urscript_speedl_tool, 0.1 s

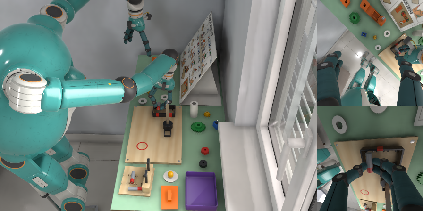R -25 1054 1250, -21 97 -12, 97 20 -10, 9, tips 0 -14 145, 12 12 147, -12 12 146. L -112 853 1413, 0 100 0, 65 0 -76, 126, tips 0 75 145, 12 -74 147, -12 -74 147. Base. Camera 1114, -2 65 76, 100 3 0

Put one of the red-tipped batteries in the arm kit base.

speedl(in_tool([-0.010, -0.005, 0.012, 0.00, 0.00, 0.00]), a=5) # right
rq_move(255) # right
set_thumb([0.000, 0.000, 0.000]) # right
set_index([0.000, 0.000, 0.000]) # right
set_middle([0.000, 0.000, 0.000]) # right
speedl(in_tool([0.000, 0.000, 0.000, 0.00, 0.00, 0.00]), a=5) # left
rq_move(0) # left
set_thumb([0.000, 0.000, 0.000]) # left
set_index([0.000, 0.000, 0.000]) # left
set_middle([0.000, 0.000, 0.000]) # left
set_base([0.000, 0.000, 0.00])
